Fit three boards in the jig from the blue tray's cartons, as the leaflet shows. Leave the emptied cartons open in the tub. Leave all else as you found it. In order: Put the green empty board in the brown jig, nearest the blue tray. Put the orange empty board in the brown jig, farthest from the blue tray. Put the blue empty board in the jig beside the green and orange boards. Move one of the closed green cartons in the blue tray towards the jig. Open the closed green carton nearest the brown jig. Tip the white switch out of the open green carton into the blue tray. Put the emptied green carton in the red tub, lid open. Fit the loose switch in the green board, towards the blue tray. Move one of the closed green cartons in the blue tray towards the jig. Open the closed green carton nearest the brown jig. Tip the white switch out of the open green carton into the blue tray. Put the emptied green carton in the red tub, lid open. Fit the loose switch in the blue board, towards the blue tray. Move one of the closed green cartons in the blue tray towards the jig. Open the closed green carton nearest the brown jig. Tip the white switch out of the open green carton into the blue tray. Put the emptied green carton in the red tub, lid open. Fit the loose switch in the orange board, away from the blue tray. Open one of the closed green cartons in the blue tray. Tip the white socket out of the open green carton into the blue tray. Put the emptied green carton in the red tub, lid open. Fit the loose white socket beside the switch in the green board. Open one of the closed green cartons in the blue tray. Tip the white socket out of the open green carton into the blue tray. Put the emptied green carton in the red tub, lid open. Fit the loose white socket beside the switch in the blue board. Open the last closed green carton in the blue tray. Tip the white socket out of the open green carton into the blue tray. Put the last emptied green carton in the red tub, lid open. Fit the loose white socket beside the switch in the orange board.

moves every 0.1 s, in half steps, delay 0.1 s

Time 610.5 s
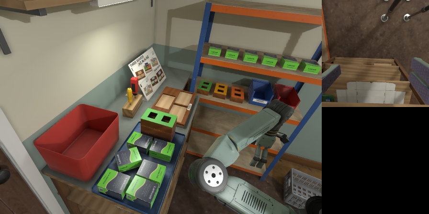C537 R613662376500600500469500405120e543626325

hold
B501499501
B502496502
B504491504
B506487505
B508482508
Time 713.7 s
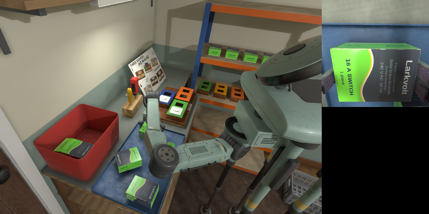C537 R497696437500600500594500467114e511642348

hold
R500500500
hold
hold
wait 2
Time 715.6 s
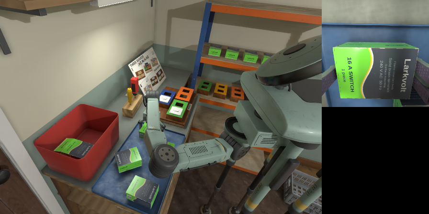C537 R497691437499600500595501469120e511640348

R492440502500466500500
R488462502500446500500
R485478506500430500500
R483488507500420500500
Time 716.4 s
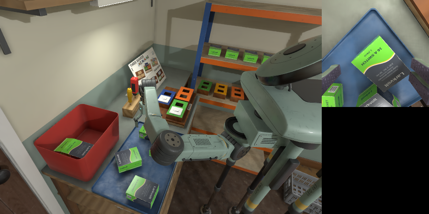C537 R491680439500600500581500559120e513626352

R482490505500418500500
R483492507501420502500e496500509
R482496505501422502500e492514507
R486510503500438500500e494510506
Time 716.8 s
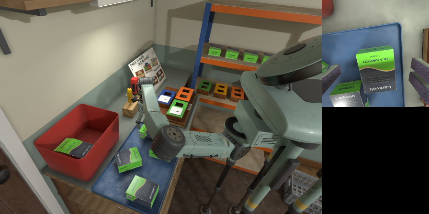C537 R487678440499600500536500593120e513625354

R490522503500454500500e498504504
R495522503500474500500
hold
hold
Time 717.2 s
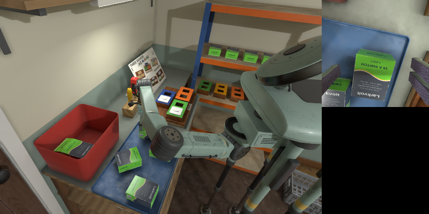C537 R485682440500600500514500599120e513625354

hold
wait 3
R502498499
hold
hold
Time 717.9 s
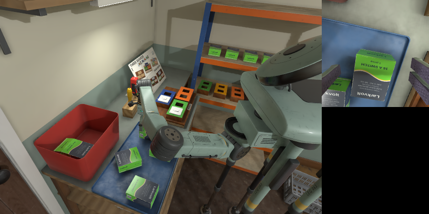C537 R486681440500600500514500599120e513625354

hold
R500500500500500500476
hold
hold
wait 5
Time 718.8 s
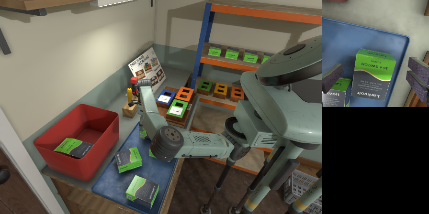C537 R486681440500600500514500599105e513625354

hold
hold
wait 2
R500504500
R498518501500498500500
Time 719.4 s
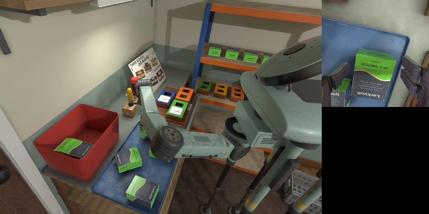C537 R486682440500600500514500599096e513625354

R497534499502496499500
R497548499
R497552499
R500550500
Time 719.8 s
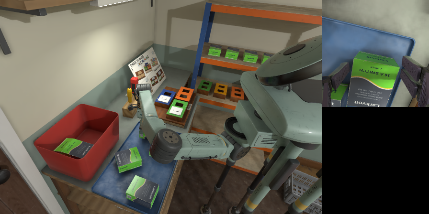C537 R485690440500600500512500599096e512629353

R501538502
R500520500
R500506500
hold
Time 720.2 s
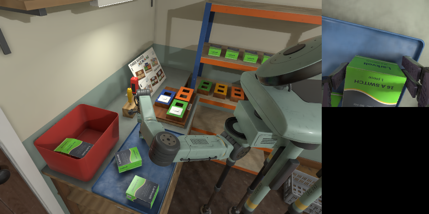C537 R485695440500600500512500599096e511632353

hold
R500500500500500500481
hold
hold
hold
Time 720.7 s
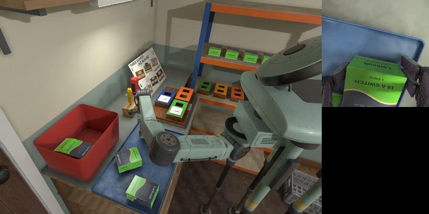C537 R485695440500600500512500599090e511632353

hold
hold
hold
hold
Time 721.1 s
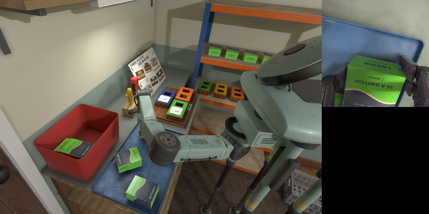C537 R485695440500600500512500599087e511632353

R500502500500500504500
R497504502503500514500
R495504503510500526500
R490506503514500536500
R490506503516502539500
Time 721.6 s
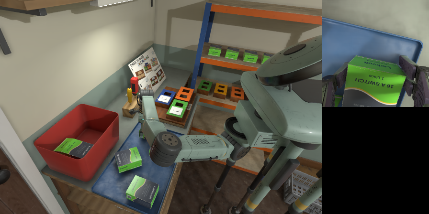C537 R485695440488599504512498599087e513629350

R487506505517500541500
R489504504519502545500
R486504503519502545500
R488502502520502546500e514508469
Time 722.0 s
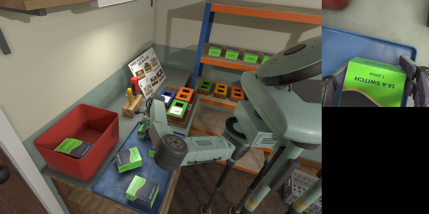C537 R483695441461591513514492599087e517627344

R490502503519500545500
R493504504518500543500
R493504504516500539500
R495502503516500532500
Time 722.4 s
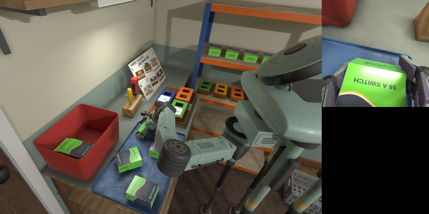C537 R481695442436574521518487598086e518629341

R497504502511500519500
hold
hold
R498502501500500500500
